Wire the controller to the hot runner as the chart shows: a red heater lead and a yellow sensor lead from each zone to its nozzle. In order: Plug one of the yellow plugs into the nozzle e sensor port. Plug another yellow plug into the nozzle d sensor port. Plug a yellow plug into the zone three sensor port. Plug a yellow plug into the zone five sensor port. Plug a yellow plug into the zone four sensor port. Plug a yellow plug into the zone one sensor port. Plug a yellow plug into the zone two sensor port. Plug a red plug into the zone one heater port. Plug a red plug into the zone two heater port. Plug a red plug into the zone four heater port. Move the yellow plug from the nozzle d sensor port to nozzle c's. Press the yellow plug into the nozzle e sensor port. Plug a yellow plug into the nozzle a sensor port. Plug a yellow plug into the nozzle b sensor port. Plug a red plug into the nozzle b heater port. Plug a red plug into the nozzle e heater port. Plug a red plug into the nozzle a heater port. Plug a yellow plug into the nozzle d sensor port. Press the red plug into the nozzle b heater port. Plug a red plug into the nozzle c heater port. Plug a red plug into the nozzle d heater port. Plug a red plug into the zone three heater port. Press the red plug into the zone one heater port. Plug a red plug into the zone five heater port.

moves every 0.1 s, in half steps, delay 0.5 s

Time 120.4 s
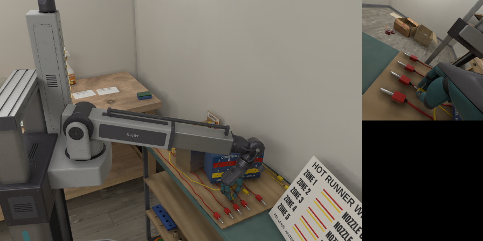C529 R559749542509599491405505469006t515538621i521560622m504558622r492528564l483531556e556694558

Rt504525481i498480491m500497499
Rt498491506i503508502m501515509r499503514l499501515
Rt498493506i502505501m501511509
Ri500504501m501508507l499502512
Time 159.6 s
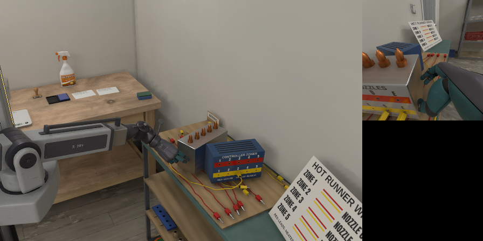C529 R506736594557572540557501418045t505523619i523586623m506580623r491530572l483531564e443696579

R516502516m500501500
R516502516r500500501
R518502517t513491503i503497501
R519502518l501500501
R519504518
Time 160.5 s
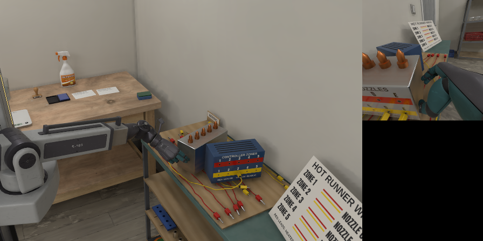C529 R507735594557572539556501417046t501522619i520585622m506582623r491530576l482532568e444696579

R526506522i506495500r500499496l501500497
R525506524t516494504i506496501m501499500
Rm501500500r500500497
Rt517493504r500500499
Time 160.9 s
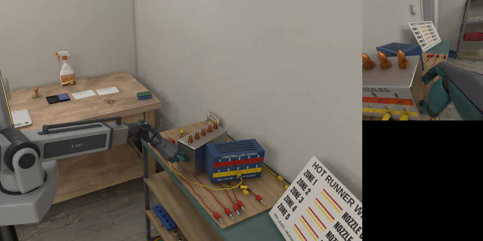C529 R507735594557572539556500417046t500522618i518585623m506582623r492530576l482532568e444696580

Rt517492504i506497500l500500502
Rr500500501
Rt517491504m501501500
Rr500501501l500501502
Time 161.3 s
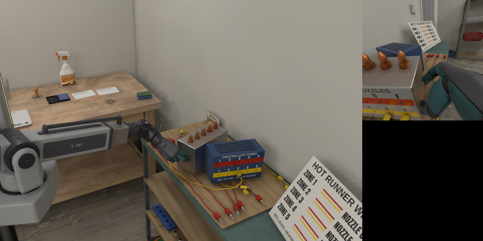C529 R508735595557573538555500417046t498522618i517585622m505581623r492530573l483531566e445695581

hold
Rr500501501l500501502
R523506523
R523502523
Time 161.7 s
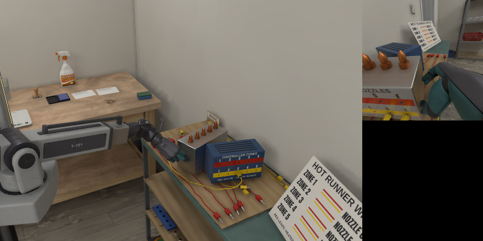C529 R508735595557573538555501417046t498523618i517585622m506582623r492530574l482531566e445695581

R521500522
R521500522i507497501
R520498521
R520496521r499500500
R519492518
R519490518
hold
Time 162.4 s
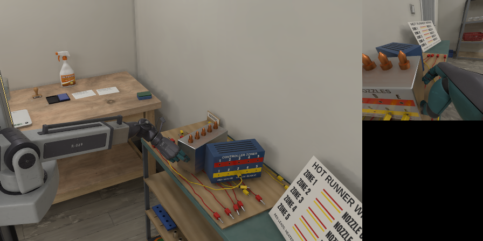C529 R508734595557573538555501417046t497523618i517585622m505582623r492531576l482532568e445695581

R517492518
hold
hold
hold
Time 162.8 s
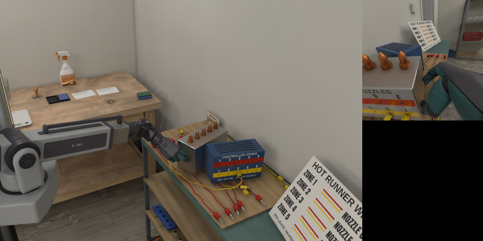C529 R508734595557573538555501416046t497523618i516585622m505581623r491531576l482532568e445695581

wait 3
R499492504495490497500
R480492491486486495500
R465496481478484497500
R456496475473484501500t509501501i501496500m500493500l501500501
R465496481470484501500t503519496i500490500m500485498r500499498l501500499
R477494492469484503500t503535489i499482498m499479495r500499496l501499497
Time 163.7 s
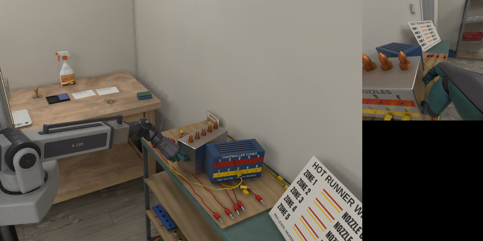C529 R508734595556573538556501417046t497522618i516585622m505582623r491531576l482532568e445694581

R482492498469484503500t500496501i500499500m500502501r500500502l500500502
R484488502467484502500t499488503i500501500m500506502l500501504
R485486504467484502500t499485505i501501501m500505503
R486486507469484503500t500500501m500496500
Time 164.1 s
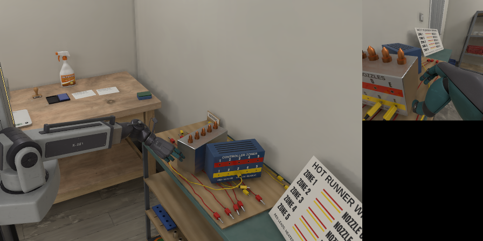C529 R501733592553578533564488424051t515515622i524582623m506581623r491531576l482532568e437693577

R484484509469484503500m500495500
R483484510469484503500t500505500i500495500m500495500
R485484512470484501500t500504500i500494500m500496500
R488484511470484501500i500494500m500495500
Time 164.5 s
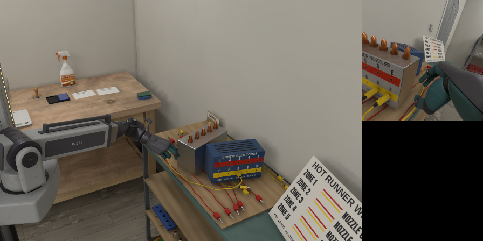C529 R495731590548586517574470439035t515524621i523574623m506573623r491531578l481532570e433692578

R489486512469484503500t500503500i500494499m500495500
R489488512469484503500t500503500i500494499m500496500
R489490512470484501500t500503500i500495499m500495500
R492492512469484503500t500504500i500498500m500495500
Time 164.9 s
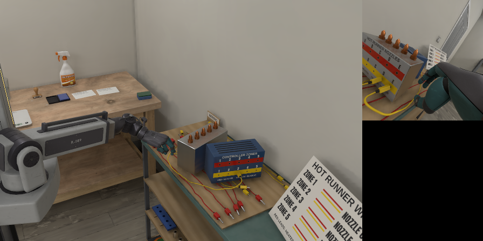C529 R491728592545589503580461455028t515526622i524570623m506568623r491531578l481532570e429690581

R492496512469484503500t499504500m500495500
R495500511470484501500t499504500i500499500m500495500
R496502509469484503500t500504500i500497499m500495500
R496502509469484503500t500504500i500495499m500495500
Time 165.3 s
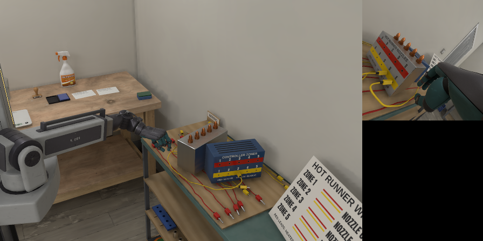C529 R488725594545588485586453478016t516531622i524561622m506562623r491531578l481532571e427689584

R495502511470484501500t500504500
R495502511470484501500t500504500i500502500
R498502511469484503500t500504500i499500500
R498502511469484503500t500504500i500497499
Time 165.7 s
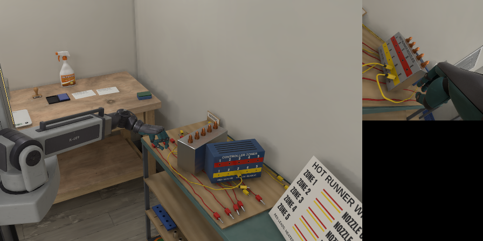C529 R486724597546584472588452498009t515534622i524560622m506556623r491531578l481532571e424689588

R498502511469484503500t500504500
R498504511469484503500
R499504509470484501500t501513494i498496498m499492496r500500498l501500499
R499506509470484501500t504528483i496488495m498484491r500499496l501499496
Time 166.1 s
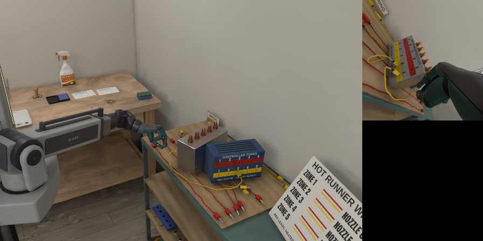C529 R485724599549575456587456522000t515540622i524557622m506552623r491531578l481532571e423691590

R500506510469484503500t507539471i495481491m498478485l502499496
R500504510469484503500t507537473i496480491m498479486r500499496l502499496
R502504511469484503500r500499496l502500496
R503506509470484501500m498482488r500499496l501500496
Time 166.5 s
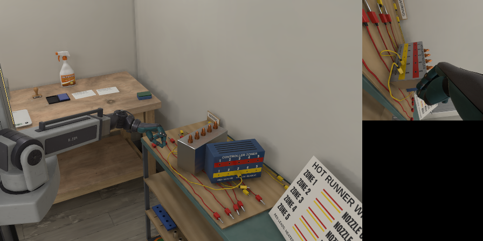C529 R484724601554564445584466542000t515542622i524553621m506552623r491531578l481532570e421693593

R503508509470484501500t506533476i495482491m498484489r500499496l501499496
R503508509472484503500t505530480i496484493m499486491r500499496l501499496
R506506506476488503500t504526484i496486494m499488493r500499496
R505504503484492502500t503522488i496489495m499490494r500499496l500501499
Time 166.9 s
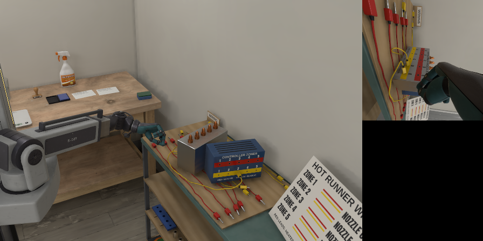C529 R484725604560551438578480559000t516548620i523553621m506547621r491530574l483531566e420695595

R503502502493496500500t504524486i496488495m499489494r500500497l500501500
Rt503523487m499490494l500501502
Rt507537472i496478489m498482487r500500497l500500501
Rt507537472i497477489r500500497l500500499
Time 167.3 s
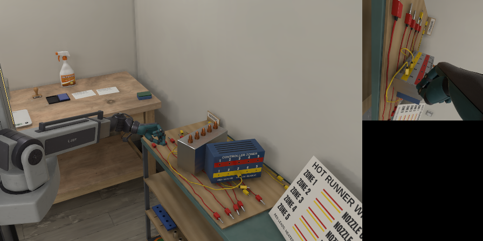C529 R484726606567538436571496571000t515548620i524552620m506547621r491529570l484530560e420698596

Rm498483488r500500496
Rt506533477i496482491m498485490l501500499 B505504500
Rt502516492i498493497m500495497r500501498l501500501 B514512500
Rr500501501l501500503 B523520500
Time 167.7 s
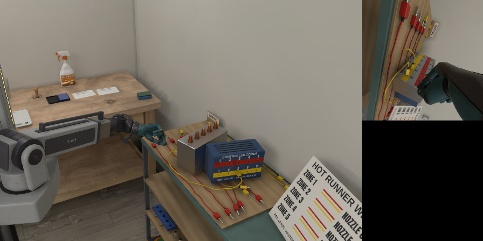C529 R485726607568534435569500573000t515547621i521554621m506547621r492529568l483531559e420699597

Rt504527483i496485494m498489493 B531526500
Rt503526485i496485494m498489493 B538532500
Rt501516492i496491497m498494497 B543537500
Rt499503499i497500500m499500500r500500502l500500504 B547540500
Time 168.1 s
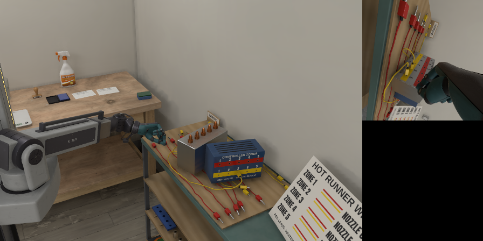C529 R485726607568534436569499573000t515547620i524551620m506547621r492529566l483531558e421699598

Rt499500500r500501504l500500506 B547540500
Rt501509495i497495498m500497498r500501504 B547540500
Rt504524485i496486494m499489493r499500500l500500502 B543536500
Rt505531480i495482492m499485491r500499496l500500499 B538532500
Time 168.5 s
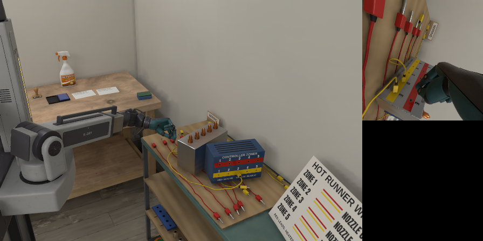C529 R499726622568534436569499573000t516549620i526549619m506547621r492529568l483531560e433699610

Rt502518490i496489496m499492496l501500497 B531526500
Rt500506498i496497499m500498500l501500499 B523520500
Rt499499500i498498499m500501500r500500501l501501502 B513512500
Rt497494502i498499500m499504502r499501504l500501505
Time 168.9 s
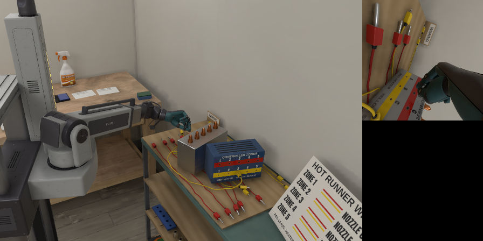C529 R517726643568534435569500573000t516548620i524553621m505548621r492530572l483531564e450699631

Rt499505498i497494498m499499499r499501505l500501506
Rt503525484i495484493m499489493r499500500l500500502
Rt504526484m499488493r500499496l501500498
Rt507535473i494477489m498483488l501499496
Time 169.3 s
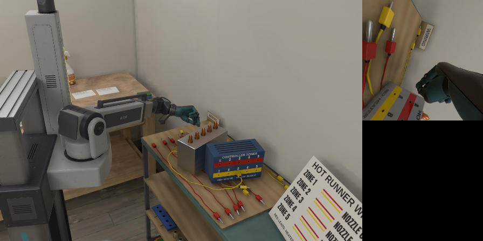C529 R528726655568535435569500573000t517550620i526553621m507547621r492529569l483531562e462699644

Ri496476488r500499496l501500496
Rr500499496l501500496
Rt503519488i496487494m499492495r500499496
Rt502507496i497493497m500501501r500500497l501500500
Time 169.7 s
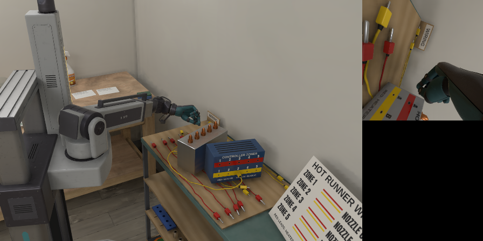C529 R528726655568534436569499573000t515550620i524554621m505547621r491530575l483531566e463699645

Rt504518488i496487494m499495497r500501498
Rt508530476i495479489m498488492r500501498l501500500
R505502496i495478489r500500497l500500499
R510506490t508529477r500500496l500500498
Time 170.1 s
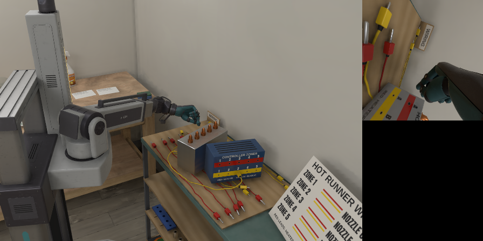C529 R528726655568534436569500573000t515554618i524551620m505542618r492529569l483531560e463699645

R517510482t505521486i496485493m499494496
R523516477t502503499i498496498m500503502r500501499l501500502
R525520474t501501500i498497499m500504503r500501502l501500504
R526520472t503510495i497492497m500499500r500501503l500500505
R525516474t504517489i496487495m500495497
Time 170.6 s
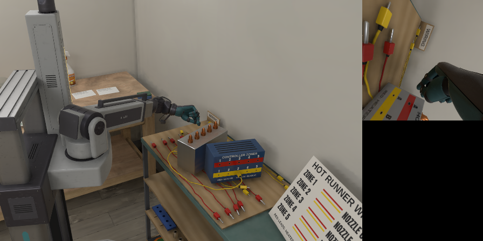C529 R528726655568534436569500573000t515555617i523551620m505541617r492529567l483531559e463699645

R521512480t503513492i497488495m500497498r499500499l500500502
R515508486t504516490i497488495m500496497
R510504490t505516490i497488495m500496497l501500500
R508502491t503509495i497493497m501499500
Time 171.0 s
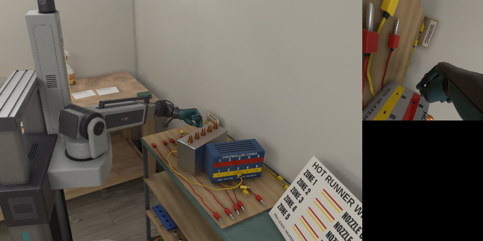C529 R532730650568534435569500572000t515554618i524552620m505543619r492530567l483531559e467702641

R508500491t504513492i497491496m500497498
R508500491t502503499i498496499m500502502r500499500l501501502
R507500493t503510494i498492496m500499499r500500501
R508500491t503514491i497489495m499497498r500500499
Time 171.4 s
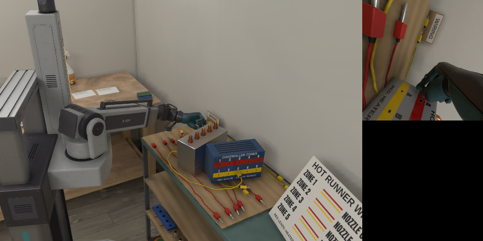C529 R536732647568534435569500573000t514555618i524550620m505542618r492530569l483531562e470704638

R511498491t503509495i497492497m500499500r500500499l501500501
R511496491499502502500t502511493i497491496m500499500
R511496488t504516490i496488495m499497499r500500498l501500500
R512494486t503513492i497490496m500499500
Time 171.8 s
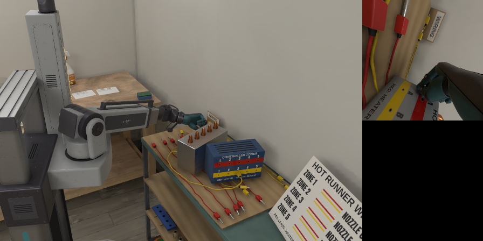C529 R537733645568534436569500573000t515554618i523551620m505542618r492530569l483530561e471704637

R513492485t504519488i496487494m499496498
R514492483t507529477i496480490m499491494r500500496l501500498
R515492481t501501500i498497499m500505504l501500499
R516490480498500499500t500497502i497500500m501506505r499500500l501500502
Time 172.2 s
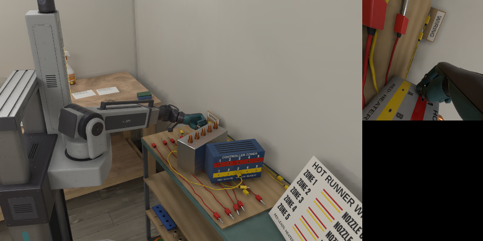C529 R538733645568534436569500573000t515554618i524551620m505541617r492530570l483531562e472704637

R517490478t502506497i498495498m500502503r499500502l500501504
R518490476t503511493i497492496m500501501
R517492478t503510494i498492496m500501501l501500501
R516492477t504514491i497490495m500498500r500500499
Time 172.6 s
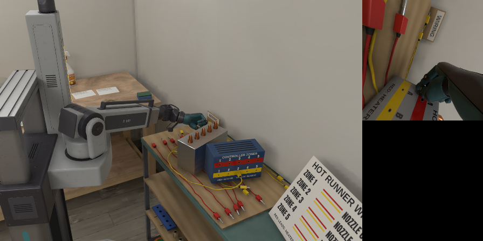C529 R538732645568535435569500572000t516555617i525549619m505541617r492530569l483531562e472703636

Rt507527478i495482490m499491495r500500496l501500498
Rt504514491i496491496m500498501
Rt504515490i496490496m500497500
Rt507525480i495483491m499492495r500500496l501500499
